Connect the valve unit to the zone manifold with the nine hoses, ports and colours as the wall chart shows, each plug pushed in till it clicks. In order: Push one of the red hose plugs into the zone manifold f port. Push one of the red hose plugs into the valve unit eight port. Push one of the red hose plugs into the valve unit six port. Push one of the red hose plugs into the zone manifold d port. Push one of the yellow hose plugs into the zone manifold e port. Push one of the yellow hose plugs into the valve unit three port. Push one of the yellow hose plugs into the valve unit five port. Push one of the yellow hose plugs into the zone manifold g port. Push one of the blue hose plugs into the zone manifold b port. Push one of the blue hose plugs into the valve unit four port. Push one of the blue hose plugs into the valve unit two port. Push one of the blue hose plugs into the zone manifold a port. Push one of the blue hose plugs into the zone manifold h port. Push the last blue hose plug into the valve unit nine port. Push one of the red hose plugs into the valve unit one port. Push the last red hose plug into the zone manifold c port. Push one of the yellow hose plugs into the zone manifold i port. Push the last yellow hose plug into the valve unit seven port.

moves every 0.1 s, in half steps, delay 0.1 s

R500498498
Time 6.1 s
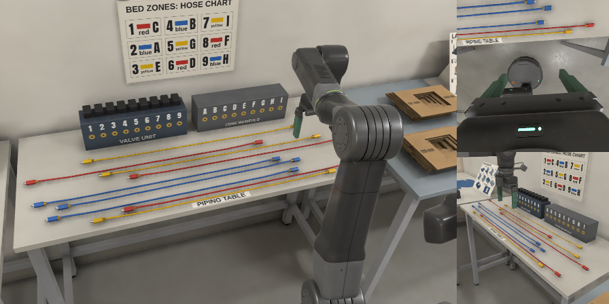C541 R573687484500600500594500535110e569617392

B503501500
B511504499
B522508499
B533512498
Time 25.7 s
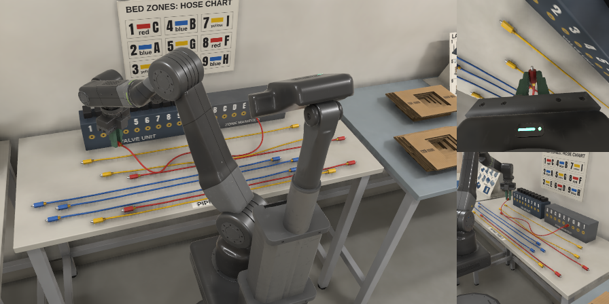C541 R421733517500600500551500586015e476629459

R599500545500542500500
R599498545502542500500
R599500545501542498500
R597500547500542500500
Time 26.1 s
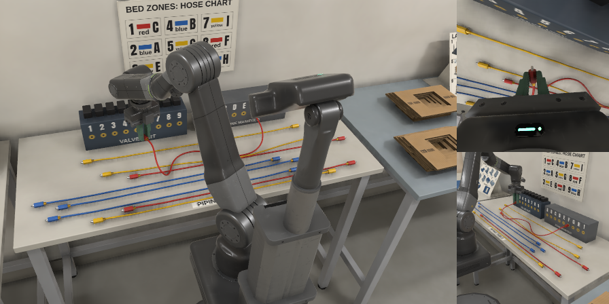C541 R442733527500600500576500565015e486626462

R595502547500542500500
R580508545500538500500
R558518544501530498500
R527530543501520498500
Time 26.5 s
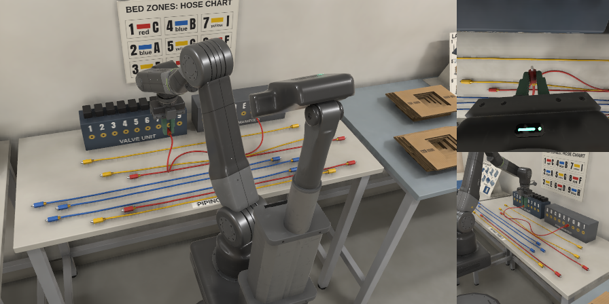C541 R460735538499600499592501540015e493625467

R501536541500512500500
R492528537
R491516531
R493506516
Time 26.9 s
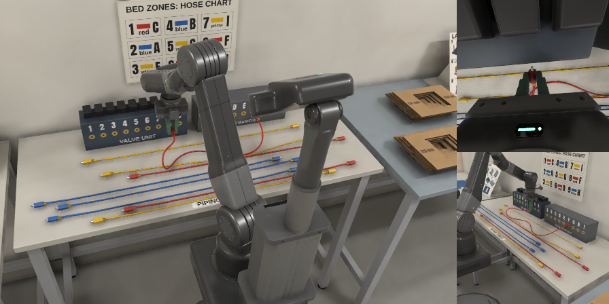C541 R461741547500600499595500532015e491630475

R499500504
hold
hold
hold
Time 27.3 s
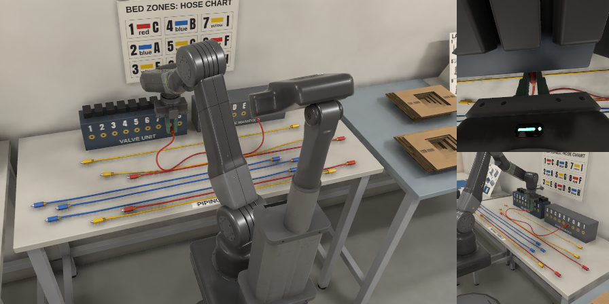C541 R461742548500600500595500532015e490631477

R497500507
R495500514
R494500518
R496498517
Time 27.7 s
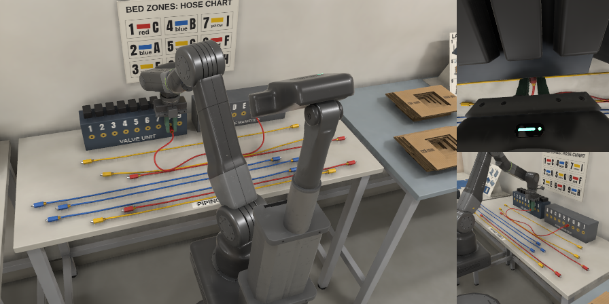C541 R460742550500600499595500532015e489632478

R494498520
R493498524502500500500
R495498522
hold
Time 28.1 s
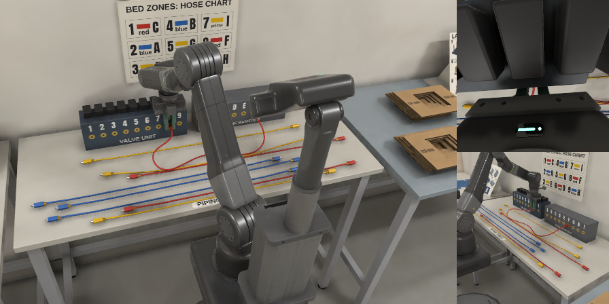C541 R458742553500600500595500533015e488634481

R499498506
R502498500
R503498497
hold
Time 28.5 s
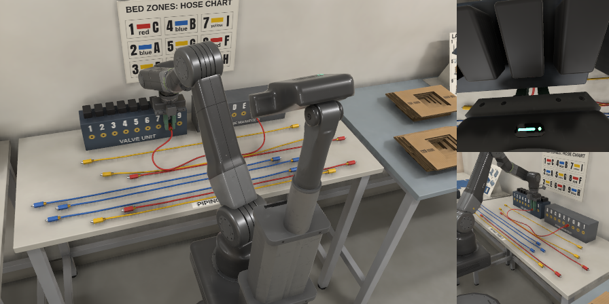C541 R458742554500600501595500533015e488634480

hold
R502498500500500500500
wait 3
R501498498500500500515
R501498498500500500510
hold
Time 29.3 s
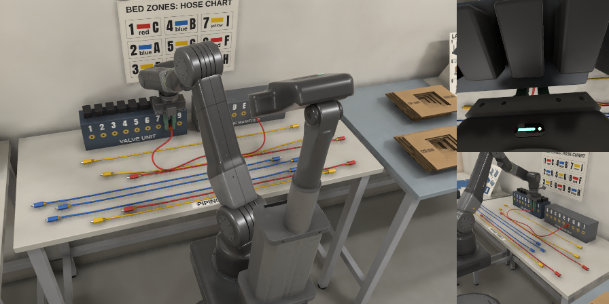C541 R458742554499600501595500533015e488634480

hold
hold
hold
hold
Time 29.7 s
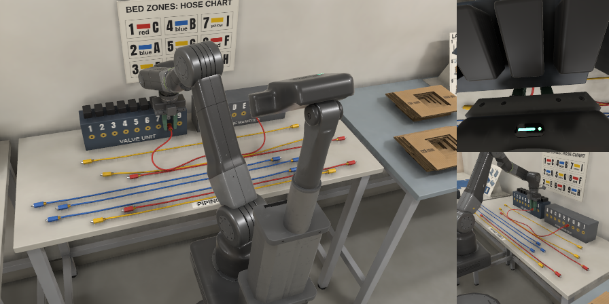C541 R458742553500600501595500533025e488634480

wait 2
R506478488
R507458478498498499500
R505452470498492500500
R500460467500484500500
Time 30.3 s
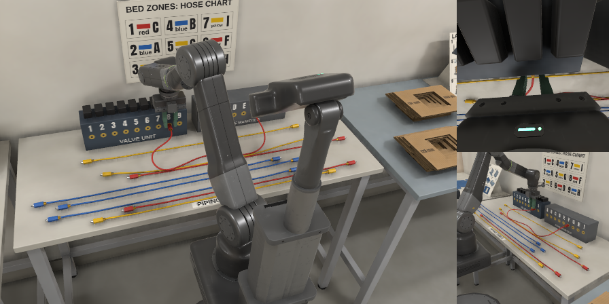C541 R459736550500600500594500534025e490632477

R491466455500468500500
R480470441500452500500
R470480433500444500500
R465490430500442500500
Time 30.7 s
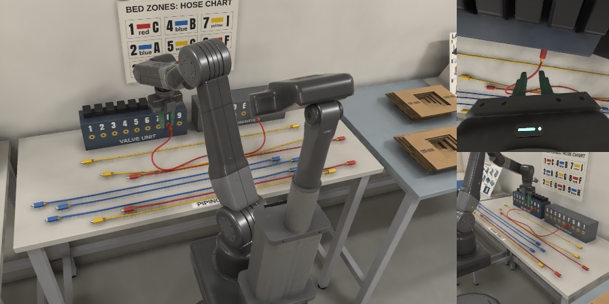C541 R456730540500600500581500559025e492626469

R463498431500442500500
R461500429500442500500
R461500429500442500500
R463498429498442500500
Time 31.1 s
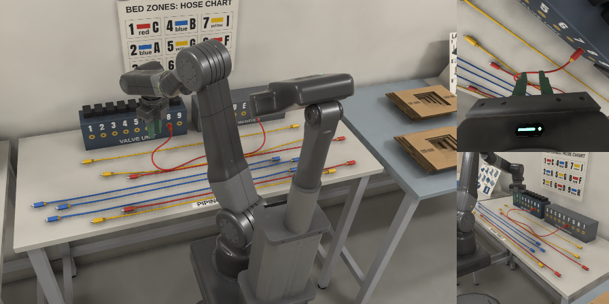C541 R447729525500600500548500588025e492623460

R465498430498442500500
R465502430500442500500
R463512431500442500500
R464524434500442500500
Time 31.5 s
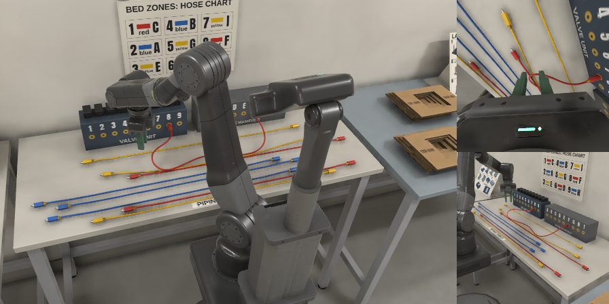C541 R439730509500600500505500600025e492621452

R472538451498446500500
R482546467498456500500
R492546483500472502500
R499538494500488502500
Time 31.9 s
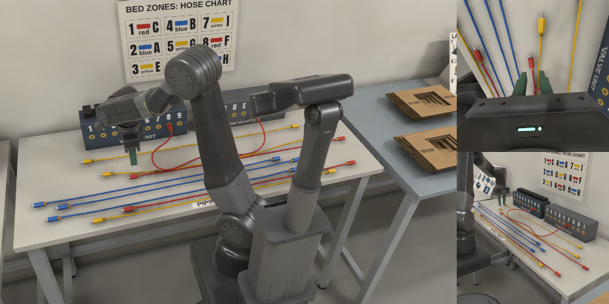C541 R434739500501600500469500595025e487622450

R503522497
hold
R502498500
hold
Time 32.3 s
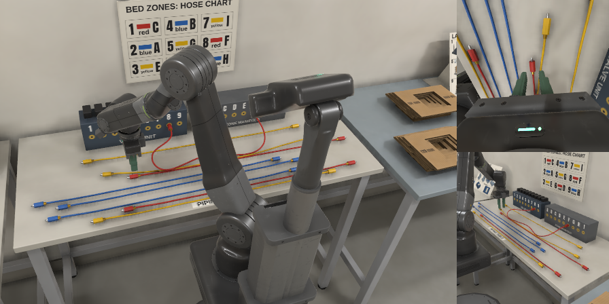C541 R434743499500600500466500594025e484624451

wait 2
R500510498500500500495
R500524498500502500500
R500534498
R501536498500502500500
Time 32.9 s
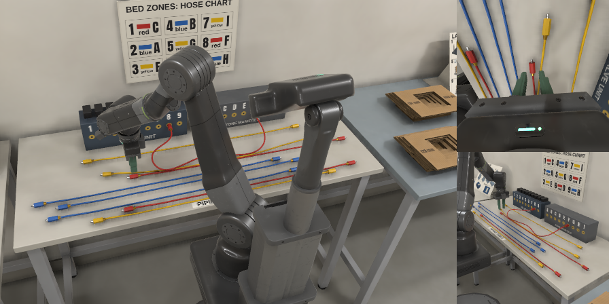C541 R433745499500600500467500594020e483624452

R501532498
R502526500
R502520500
R504514499
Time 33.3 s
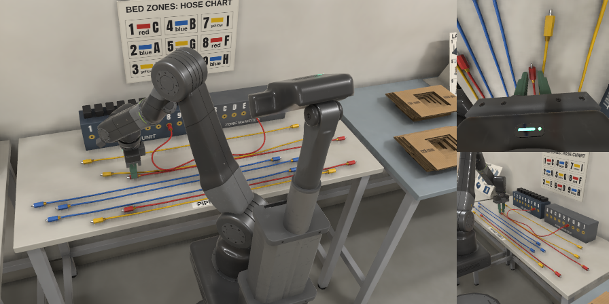C541 R433753499500600500468500595020e479627454

R504506499
R502500500
R502500500500500500480
hold
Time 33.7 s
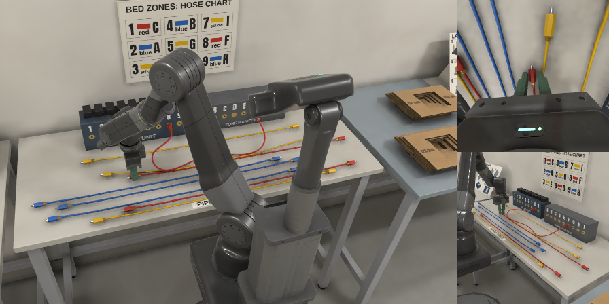C541 R433755499500600500468500595020e477628455

hold
hold
hold
hold
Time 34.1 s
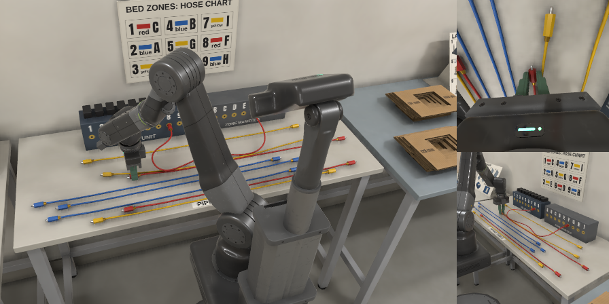C541 R433755499500600500468500595015e477628455

hold
hold
R502482501
R503464503500502500500
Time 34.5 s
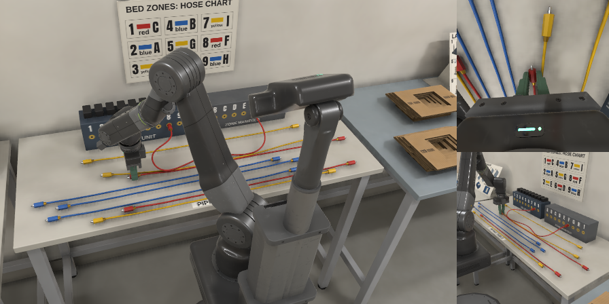C541 R433755499500600500468500595015e477628455

R505460505500508502500
R505462505500516500500
R506460509500530500500
R507456513500542500500
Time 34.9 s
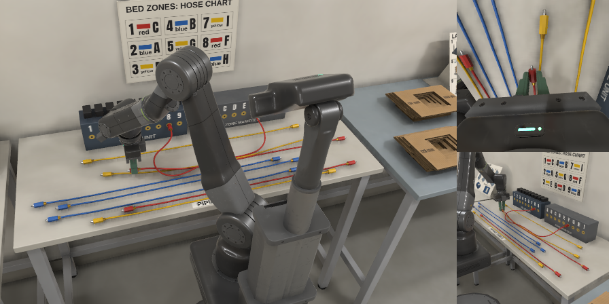C541 R434747500500600500474500596015e482625453

R508452519500548500500
R512456524500550500500
R514462532500550500500
R517470539500550500500
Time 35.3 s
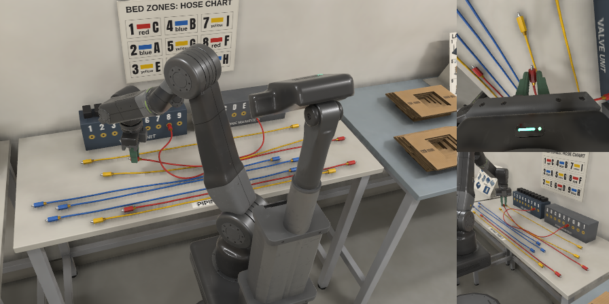C541 R435737504500600500508500600015e487623452

R519478545500550500500
R519486547500552500500
R519494547500552500500
R517498547500550500500
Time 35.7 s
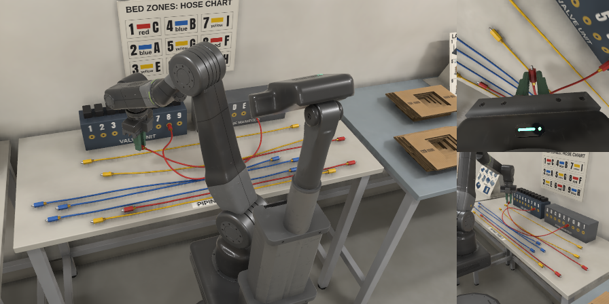C541 R439732514500600500545500589015e489623455

R517500547500550500500
R517504547500550500500
R517508547502550500500
R515510548502550500500
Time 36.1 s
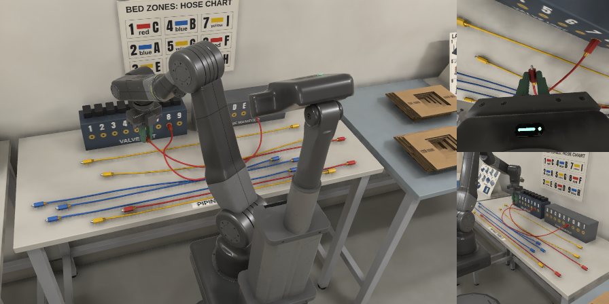C541 R442733524500600499576501565015e488625461

R510514541500544500500
R502518534500536500500
R497524530500524500500
R492526529
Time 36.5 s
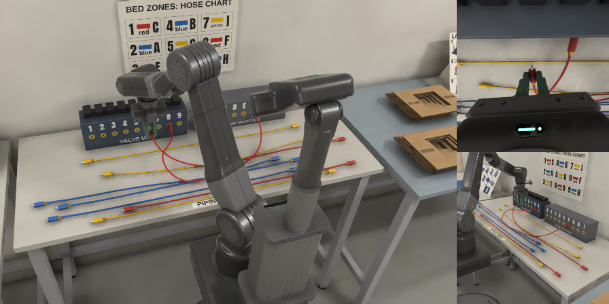C541 R444736534500600500593500537015e486628467

R492522529500502500500
R492512529
R496504517
hold
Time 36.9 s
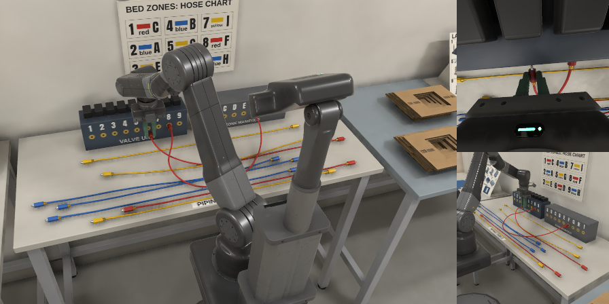C541 R442741541500600499595500533015e482633473

R502498500
hold
R500498500
R497500507
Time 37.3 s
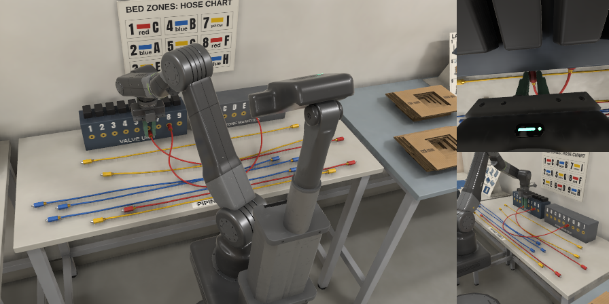C541 R442741541500600499594500533015e481633474

R495500514
R496500517
R495498515
R494498520
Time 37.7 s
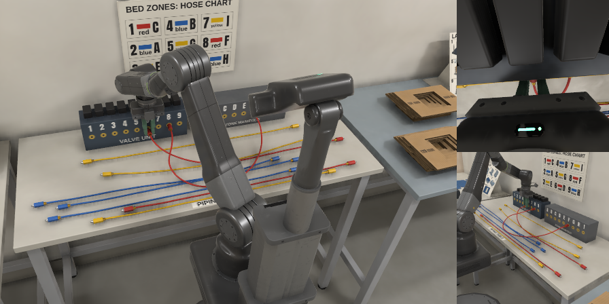C541 R440742545500600499594500533015e480635476

R491500525
R493500522502500501500
hold
R499498504
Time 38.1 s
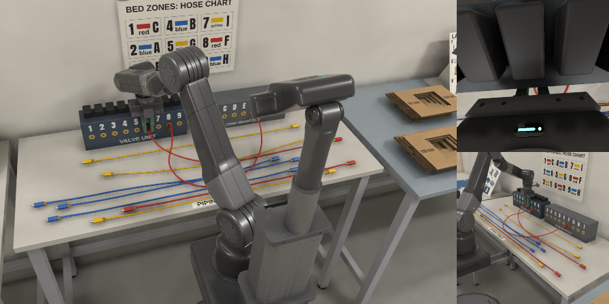C541 R439742547501600498594500533015e479637478

R500498500
R501498498
hold
hold
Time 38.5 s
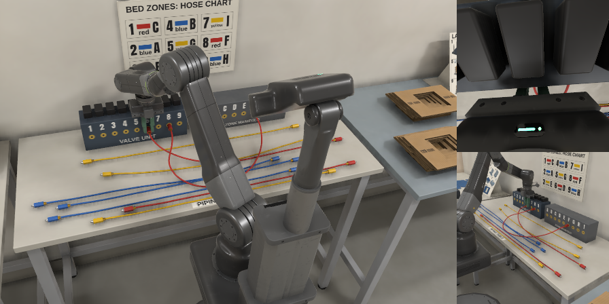C541 R439742547500600499594500533015e479636478

R502498500502500500514
R502498500502500500510
hold
R501498498500500502500
R501498498
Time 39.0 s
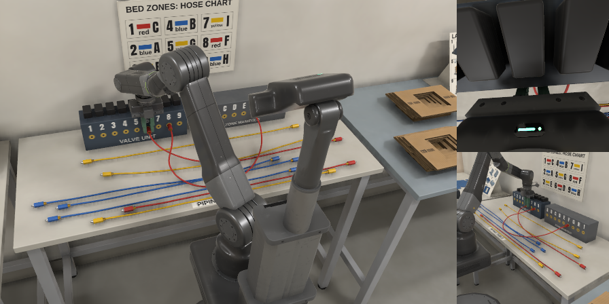C541 R439742547501600500594499533024e479636478

hold
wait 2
R506478490
R516456480500502500500
R533444476500506500500
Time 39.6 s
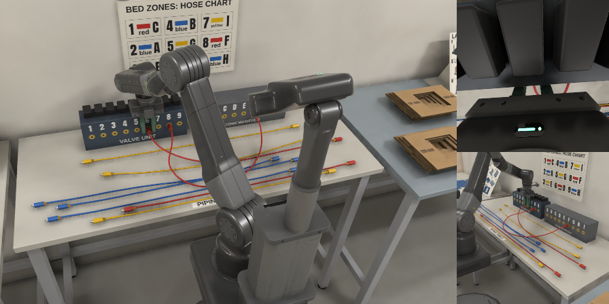C541 R440740546500600500594500533025e480635476

R557448479500512500500
R585464493500520500500
R608482504500526500500
R622494511500530500500
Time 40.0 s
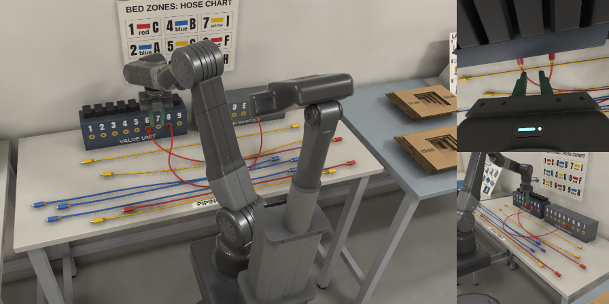C541 R451730543500600500597500524025e490628470

R628498511500532498500
R630498513500532498500
R631498515500532500500
R631500515500532500500
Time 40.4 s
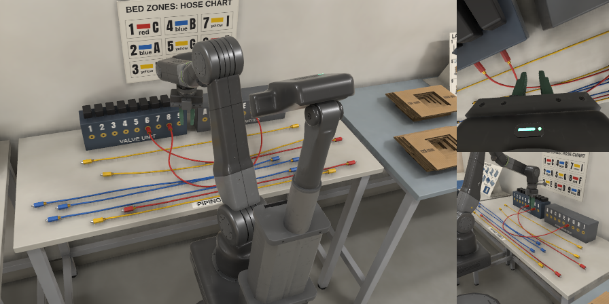C541 R479729546500600500600500501025e501624469

R631500515500530498500
R631498515500530498500
R631496515500532498500
R629498515500532498500
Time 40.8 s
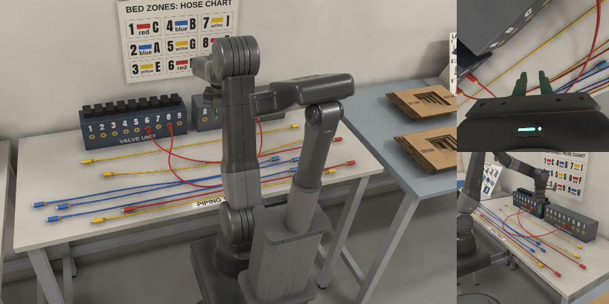C541 R507729549499600500597501477025e512623470

R629500515501532498500
R629500515501532498500
R628500513500532500500
R628500513500532500500
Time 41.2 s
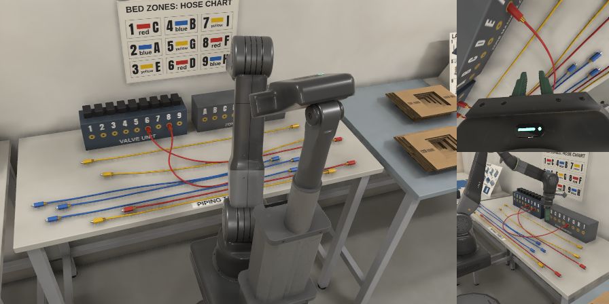C541 R535729553500600500589500454025e522624474

R631500515500532498500
R629498515500530498500
R629498515501530498500
R628500513501532498500
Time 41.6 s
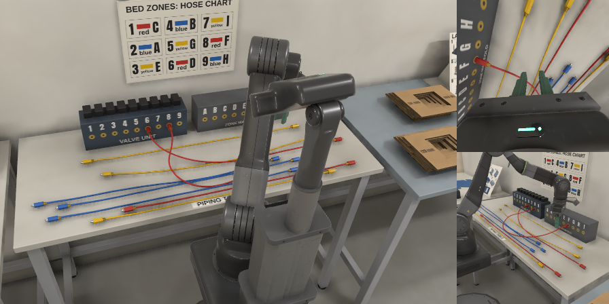C541 R563729556499600500576500435025e533628480

R628500513500532498500
R626498514500532498500
R626498514500532498500
R624504512502530500500
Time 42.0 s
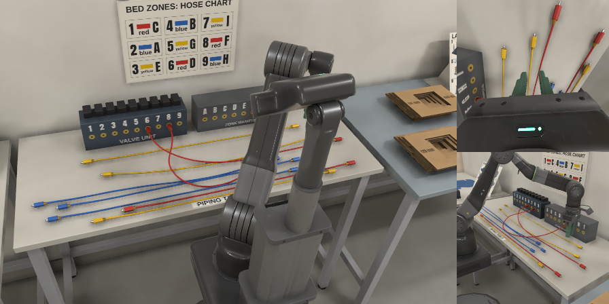C541 R592730560500600499558500418025e546635488

R618514511502530500500
R594532509500526498500
R567548505500522498500
R535552502501514498500
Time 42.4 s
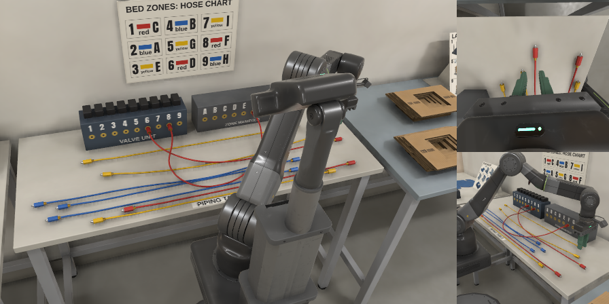C541 R617733563499600499538500408025e560646495

R512546499502506500500
R500526498
R499508496
hold
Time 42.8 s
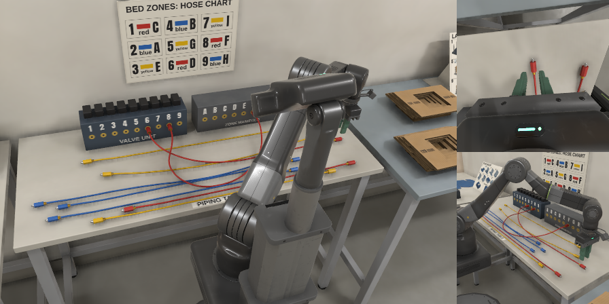C541 R622743563499600500532500405025e564651498

hold
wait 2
R496498499
R495498497
R495498497
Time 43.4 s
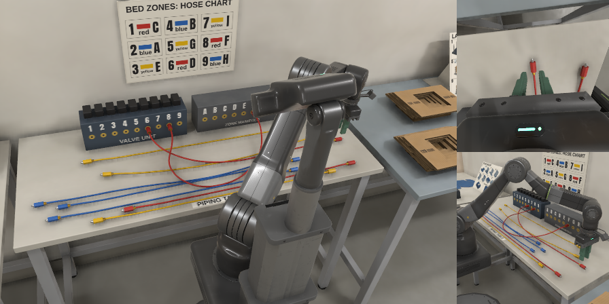C541 R622743563499600500532500405025e564650498

hold
hold
hold
R501514496
R503532495500498498500
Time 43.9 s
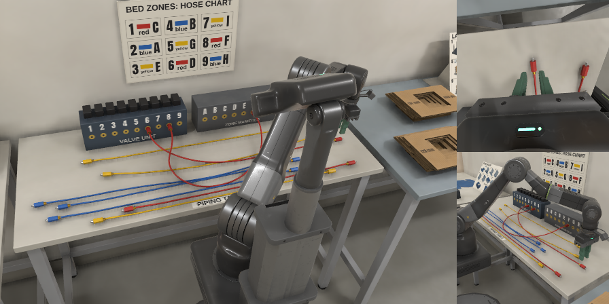C541 R621743563500600500532500405025e564650498

R501542496
R500540498500498500500
R499536496
R500528498
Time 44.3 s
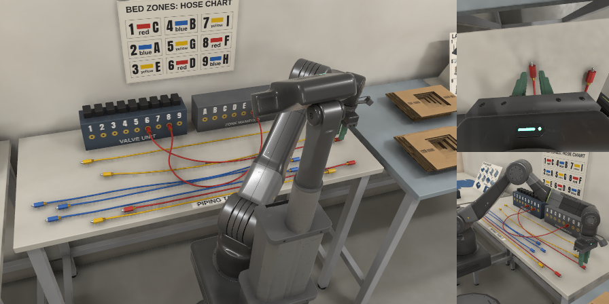C541 R622751563500600499533500406025e565653500

R498512499
hold
hold
R500498498502500500475
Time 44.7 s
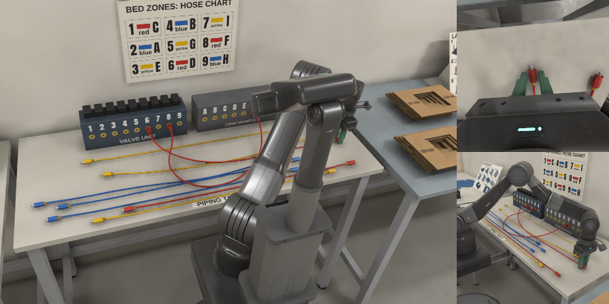C541 R622755563500600499533500406025e566655501

hold
R500498498500500500500
hold
hold
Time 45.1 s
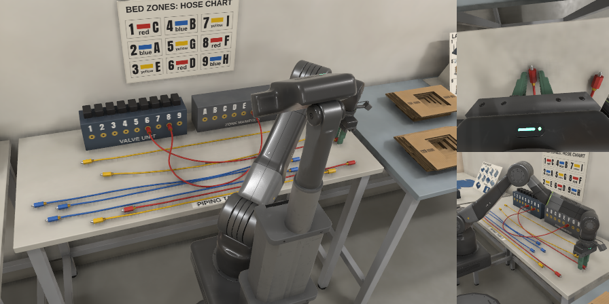C541 R622756563500600500533500406016e566654501

hold
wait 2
R495478497
R493458497500498500500
R489442496500490500500
